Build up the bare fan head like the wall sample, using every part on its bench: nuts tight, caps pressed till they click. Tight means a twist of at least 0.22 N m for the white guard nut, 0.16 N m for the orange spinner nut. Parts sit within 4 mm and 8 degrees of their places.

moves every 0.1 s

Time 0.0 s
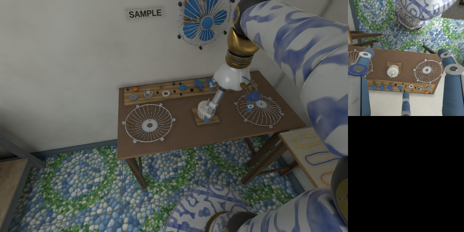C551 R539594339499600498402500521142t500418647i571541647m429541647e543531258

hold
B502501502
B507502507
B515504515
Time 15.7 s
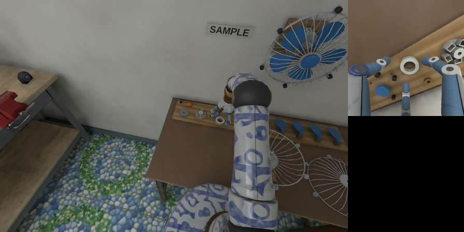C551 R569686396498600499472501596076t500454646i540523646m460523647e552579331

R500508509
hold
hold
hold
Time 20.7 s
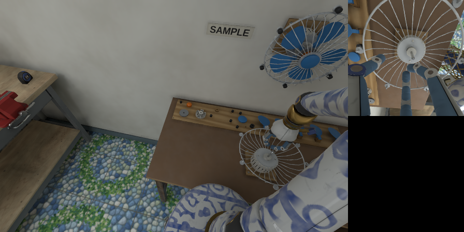C551 R605654336501600499441500419038t500442647i510506647m491505647e573541281

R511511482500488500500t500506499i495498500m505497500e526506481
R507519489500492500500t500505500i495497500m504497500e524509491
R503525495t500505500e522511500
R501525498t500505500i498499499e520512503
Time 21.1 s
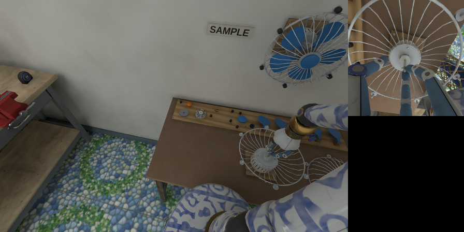C551 R609663331501600499452499412028t500449647i506504648m493503648e583544276

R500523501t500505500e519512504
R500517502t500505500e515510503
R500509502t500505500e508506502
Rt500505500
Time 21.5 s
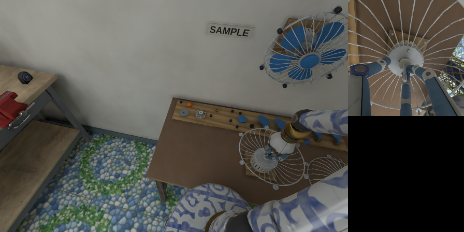C551 R608668331501600499452499412024t500455647i506505648m494504648e589548277

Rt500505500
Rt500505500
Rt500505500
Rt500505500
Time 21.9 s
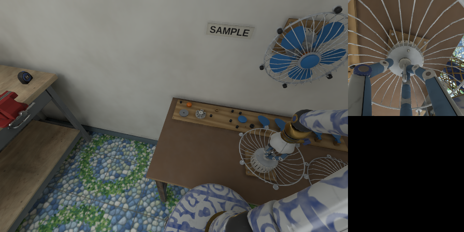C551 R608668331501600499452499412020t500461647i507506648m494504648e590548277

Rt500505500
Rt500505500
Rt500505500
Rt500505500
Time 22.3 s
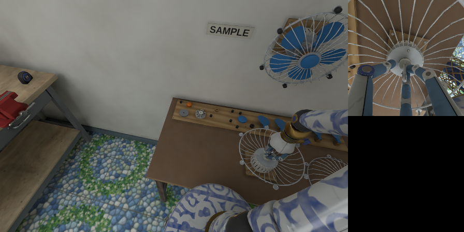C551 R608668331501600499452499412017t500467647i507506648m494504648e590548277

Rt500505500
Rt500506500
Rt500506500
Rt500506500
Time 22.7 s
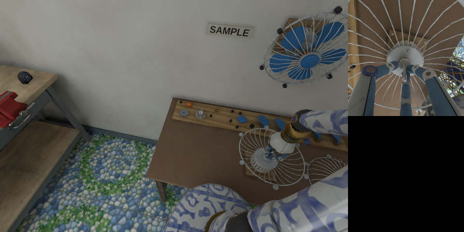C551 R608668331501600499452499412012t500474647i507506648m494504648e590548277

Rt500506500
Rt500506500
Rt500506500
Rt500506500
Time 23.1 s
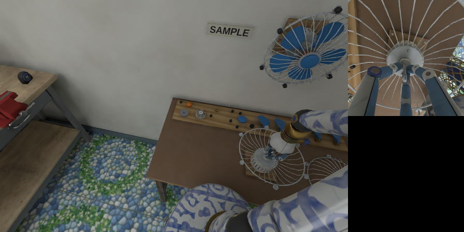C551 R608668331501600499452499412007t500482647i507506648m494504648e589548277

Rt500506500
Rt500506500
Rt500502500i506501499m493503498
Rt500494500i512505499m486507498
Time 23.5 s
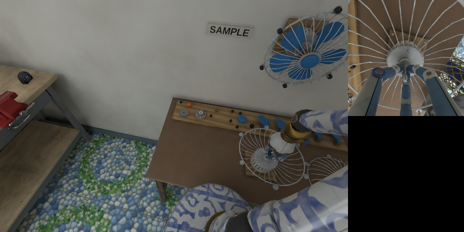C551 R608668331501600499452500412006t500486647i509506647m492505647e589548277

Rt500487499i519508498m480511497e503502498
Rt500483499i520510498m481511499
Rt500483500i517510500m484509501
Rt500483500i514509501m486508501
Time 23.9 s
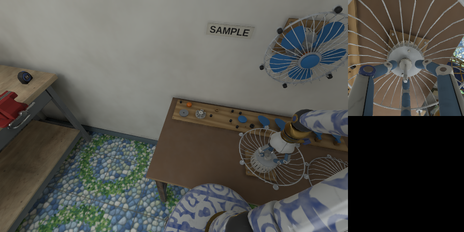C551 R608668331501600499452500412050t500467647i529516646m471516646e590548276

Rt500484500i513508501m487508501
hold
Ri505503500
hold
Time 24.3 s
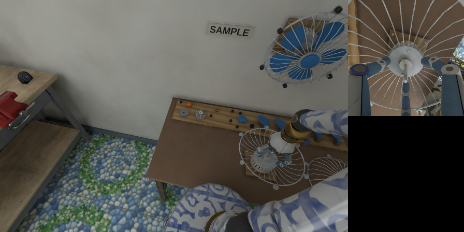C551 R608668331501600499452500412075t500454646i539523646m461523646e590548276

hold
hold
R500497500e503500496
R500487500e500497491
R501477500e496494487
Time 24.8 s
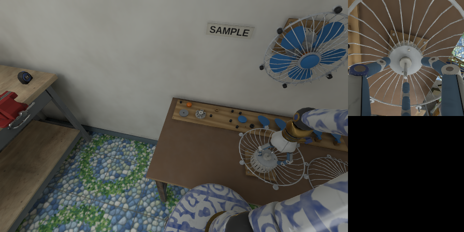C551 R608666331501600499452500412076t500454646i539523646m461523646e590548274

R501473500e495493484
R501472499500502500500e496494484
R501474498500511501500e493493487
R501477498500523501500e488491493
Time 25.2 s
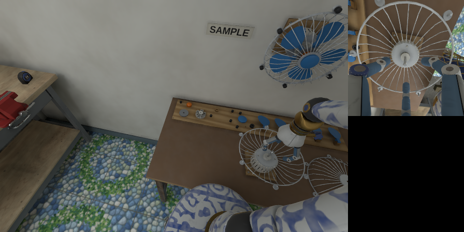C551 R609654331501600499446500416076t500454646i539523646m461523646e587544268

R501482496499538500500e483490499
R501486494499549500500
R502487493500553500500
R502486493500554500500
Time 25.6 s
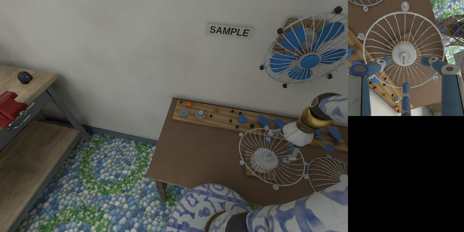C551 R609648328500600498406500467076t500454646i539523646m461523646e579540267

R501486492500554500500
R501486491500554500500
R502485491500554500500
R502485492500554501500
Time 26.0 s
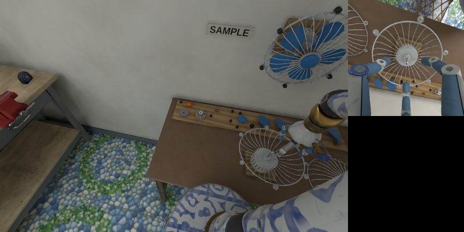C551 R609641324499600499416500554076t500454646i539523646m461523646e570536267

R502486492500554501500
R502487492499554500500
R501486492499554500500
R502486493500554500500
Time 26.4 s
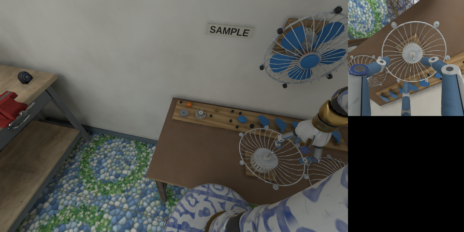C551 R609635321499600500481500598076t500454646i539523646m461523646e564534266

R502486492500554500500
R502487493500551501500
R501490494500540501500
R500493496500528500500
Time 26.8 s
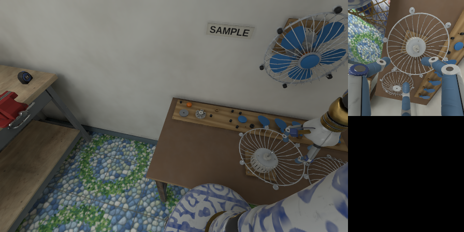C551 R610630319498600501542499591076t500454646i539523646m461523646e560533265

R500496498500515500500
hold
hold
hold
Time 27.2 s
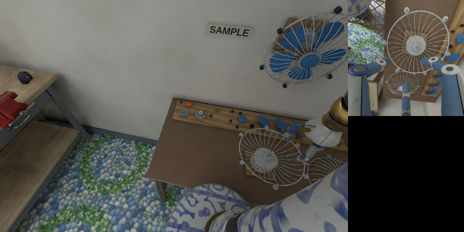C551 R610629319498600502554499584076t500454646i539523646m461523646e559533265

R513504502499503500500
R529508505499506500500
R544512506500510500500
R551514505501513499500
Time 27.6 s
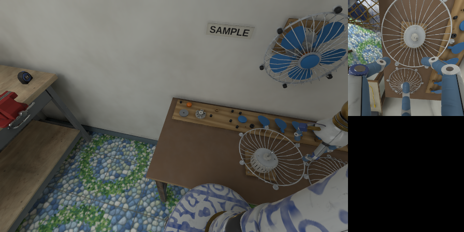C551 R624633321498600501563500578076t500454646i539523646m461523646e568536269

R554515507500514499500e544520512
R554514510500514499500
R553513510500514499500
R553512509501514499500
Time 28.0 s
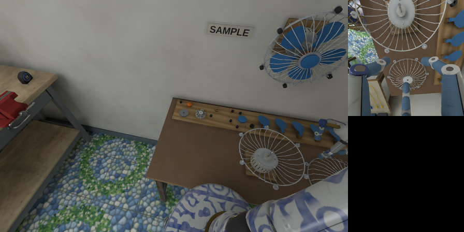C551 R647638325498600501578501563076t500454646i539523646m461523646e587546275

R551512509501514499500
R547512508500512499500
R536511506500509498500
R523508504500506498500
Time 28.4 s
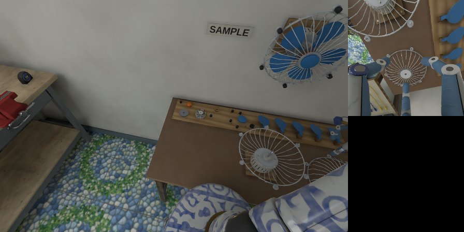C551 R664644327499600501587501550076t500454646i539523646m461523646e600558281

R511504502
hold
hold
hold
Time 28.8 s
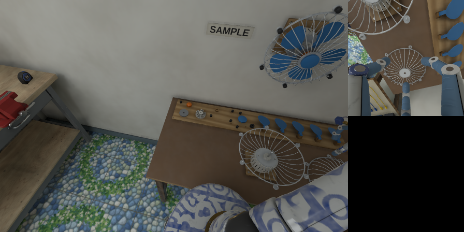C551 R666644328500600501587500549076t500454646i539523646m461523646e602561282

hold
hold
R500499501
hold
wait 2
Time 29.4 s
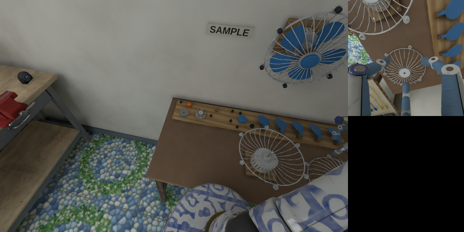C551 R666644328500600501587500549076t500454646i539523646m461523646e602561282

R494501487501493500500
R487503473502485500500
R482505459502478500500
R480507451502473499500
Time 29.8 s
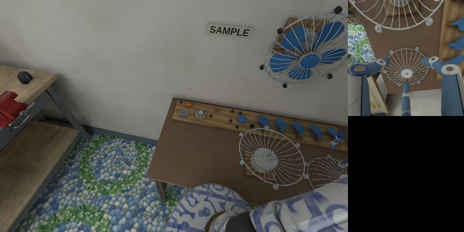C551 R661646315500600504572498569076t500454646i539523646m461523646e598554274

R478508447502471499500
R476509446502471499500e481480462
R476509448502471499500
R475508449503470498500
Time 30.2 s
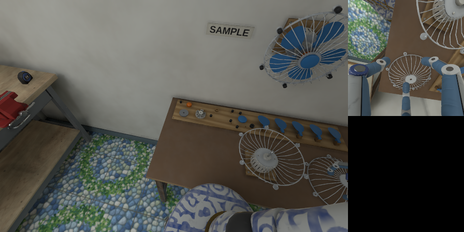C551 R650650293501600508536493593076t500454646i539523646m461523646e589544259

R476506450503471498500
R478505448502471498500
R478506448502470497500
R477508449502470497500
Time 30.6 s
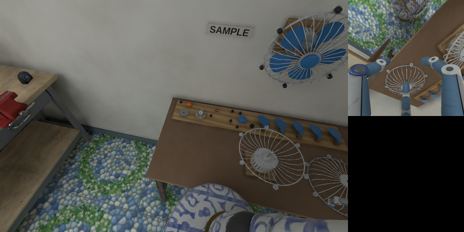C551 R640653270502599512493488599076t500454646i539523646m461523646e579539247

R476507449501471496500
R477506448501471496500
R479505450501472496500
R482505454501475496500e487500479
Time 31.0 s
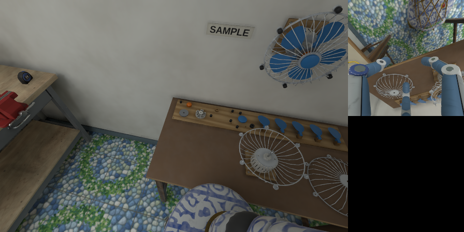C551 R631655249502599516453487587076t500454646i539523646m461523646e570537239

R486504465500481497500
R489503477500487498500
R494502489499493499500
R498500496
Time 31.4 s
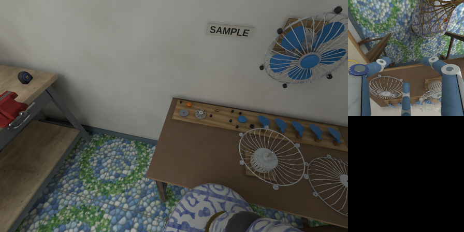C551 R627657240503599516439489578076t500454646i539523646m461523646e567537234

hold
hold
hold
B494500500
B482500500
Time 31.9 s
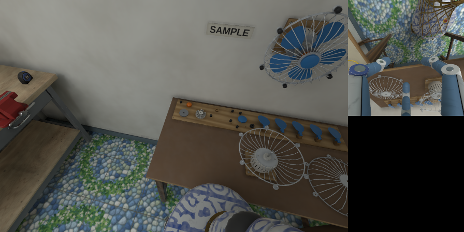C551 R627657240503599515439489578076t500454646i539523646m461523646e567537234

B469500500
R500500498501500500500 B459500500
B450501500
B442501500
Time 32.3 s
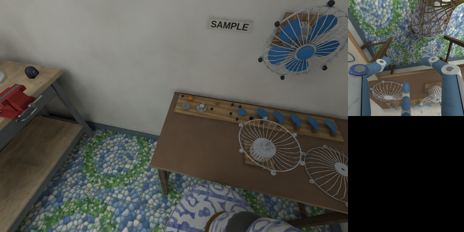C551 R627657240503599516439489578076t500454646i539523646m461523646e566537231

B437500500
B434500500
B436501500
B440501500
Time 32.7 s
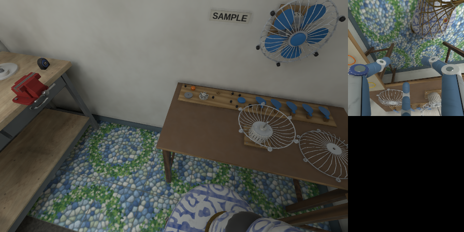C551 R627657240503599516439489578076t500454646i539523646m461523646e567537234

B446500500
B453500500
B464500500
B476500500
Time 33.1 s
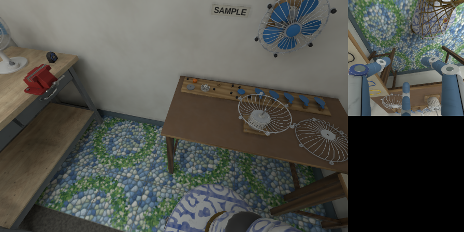C551 R627657240503599516439489578076t500454646i539523646m461523646e567537233

B489500500
hold
hold
hold
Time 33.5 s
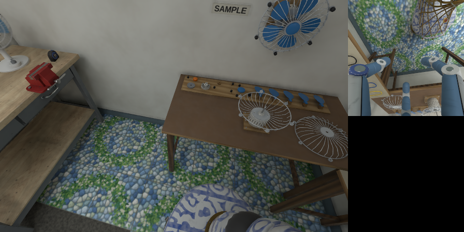C551 R627657240503599516439489578076t500454646i539523646m461523646e567537234

hold
hold
hold
R500503500
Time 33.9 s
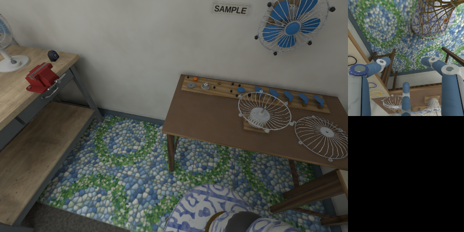C551 R627657240503599516439489578076t500454646i539523646m461523646e567537234

R500509500e500509500
R500515500e499516501
R500520500e499521500
R500525500e503522498
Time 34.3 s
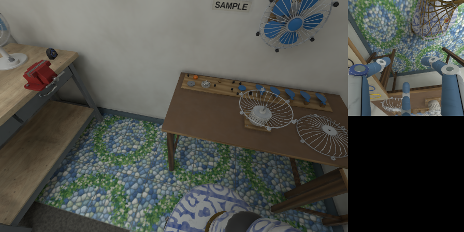C551 R627657240503599516439489578076t500454646i539523646m461523646e567537234

R500526500e503522498
R500522500e501521499
R500519500e499520500
R500520500e499520500
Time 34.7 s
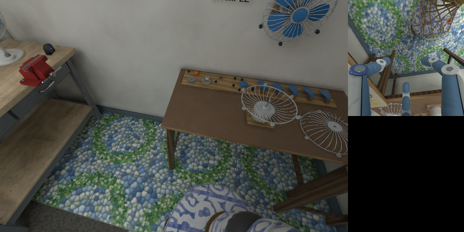C551 R627659240503599516439489578076t500454646i539523646m461523646e568538233

R500520500e500521500
R500521500e500521500
R500520500e500521501
R500519500e499520501
